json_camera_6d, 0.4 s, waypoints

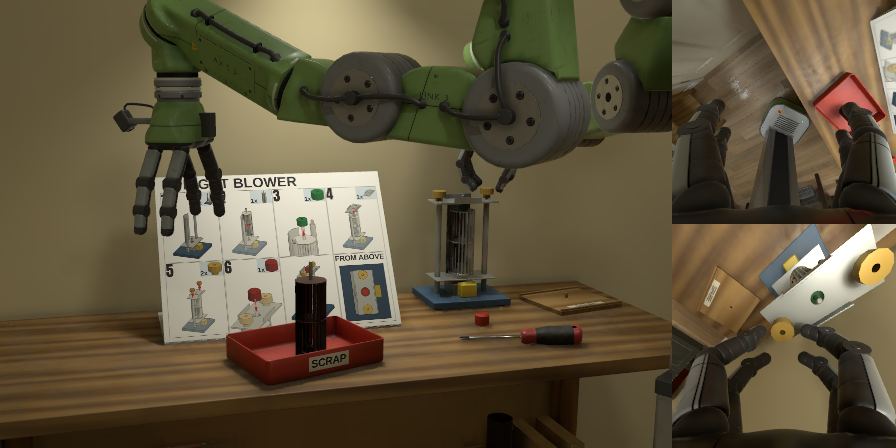R 304 -82 1657, 6 95 31, -92 -7 39, 36, tips 19 -26 146, 18 26 146, -18 25 146, -18 -24 146. L -202 -11 1089, 0 98 18, 30 -17 94, 126, tips 18 74 147, 18 -74 147, -18 -74 147, -18 74 147. Base. Camera 1298, 0 -98 -18
{"right": {"position": [0.304, -0.082, 1.657], "rotation": [-0.387, 0.307, -0.869, -0.920, -0.069, 0.386], "gripper": 0.036, "thumb": [0.019, -0.026, 0.146], "index": [0.018, 0.026, 0.146], "middle": [-0.018, 0.025, 0.146], "ring": [-0.018, -0.024, 0.146]}, "left": {"position": [-0.202, -0.011, 1.089], "rotation": [-0.955, -0.053, 0.292, 0.296, -0.170, 0.940], "gripper": 0.126, "thumb": [0.018, 0.074, 0.147], "index": [0.018, -0.074, 0.147], "middle": [-0.018, -0.074, 0.147], "ring": [-0.018, 0.074, 0.147]}, "base": [0.000, 0.000, 0.000]}

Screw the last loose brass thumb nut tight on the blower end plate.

{"right": {"position": [0.289, -0.082, 1.656], "rotation": [0.474, 0.299, -0.828, -0.878, 0.087, -0.471], "gripper": 0.035, "thumb": [0.019, -0.026, 0.146], "index": [0.018, 0.026, 0.146], "middle": [-0.018, 0.025, 0.146], "ring": [-0.018, -0.025, 0.147]}, "left": {"position": [-0.201, -0.011, 1.089], "rotation": [-0.955, -0.053, 0.292, 0.296, -0.170, 0.940], "gripper": 0.126, "thumb": [0.018, 0.074, 0.147], "index": [0.018, -0.074, 0.147], "middle": [-0.018, -0.074, 0.147], "ring": [-0.018, 0.074, 0.147]}, "base": [0.000, 0.000, 0.000]}
